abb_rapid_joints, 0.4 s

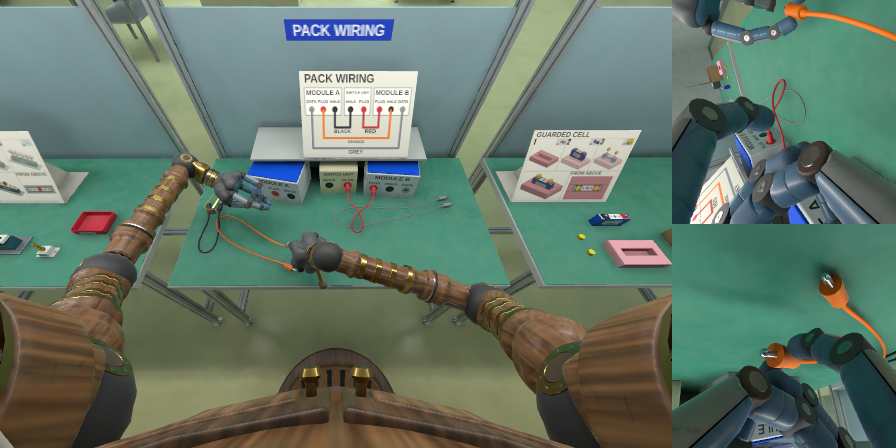R joints 42 34 -109 116 9 -71 7, 534 134 70, 48 39 -79, 17 84 52, 0, tips 0 35 115, 18 0 181, 0 -8 140, -16 0 180. L joints 56 51 -74 66 111 -95 -57, 669 255 165, -21 -86 -46, -53 50 -68, 0, tips 0 -35 114, 25 0 179, 0 8 139, -25 0 179. Torso joints 497. Base. Head 0 56. Camera 108 3 879, 56 0 -83, 0 -100 0
T_ROB_R: MoveAbsJ [42.5,34.2,-109.2,116.0,8.7,-71.3,7.1], vmax, fine, tool0;
T_ROB_R: g_MoveTo 0.0;
T_ROB_R: Set_thumb [0.0,34.5,114.6];
T_ROB_R: Set_index [18.0,0.1,180.5];
T_ROB_R: Set_middle [0.0,-7.9,139.9];
T_ROB_R: Set_ring [-16.1,0.0,180.2];
T_ROB_L: MoveAbsJ [55.7,51.0,-74.4,66.2,110.6,-94.8,-57.3], vmax, fine, tool0;
T_ROB_L: g_MoveTo 0.0;
T_ROB_L: Set_thumb [0.0,-34.7,114.5];
T_ROB_L: Set_index [24.9,0.1,178.7];
T_ROB_L: Set_middle [0.0,7.9,139.4];
T_ROB_L: Set_ring [-24.7,0.4,178.5];
Set_torso [497.0];
Set_base [0.0,0.0,0.0];
Set_head [0.1,56.1];

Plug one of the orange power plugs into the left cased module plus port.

T_ROB_R: MoveAbsJ [39.8,37.8,-113.9,118.2,-4.7,-72.7,4.6], vmax, fine, tool0;
T_ROB_R: Set_thumb [0.0,34.7,121.6];
T_ROB_R: Set_index [6.0,-0.3,174.3];
T_ROB_R: Set_middle [0.0,-15.6,127.2];
T_ROB_R: Set_ring [-4.9,0.2,174.1];
T_ROB_L: Set_thumb [0.0,-34.7,121.6];
T_ROB_L: Set_index [25.5,0.7,177.9];
T_ROB_L: Set_middle [0.0,15.4,127.3];
T_ROB_L: Set_ring [-24.7,0.9,178.2];
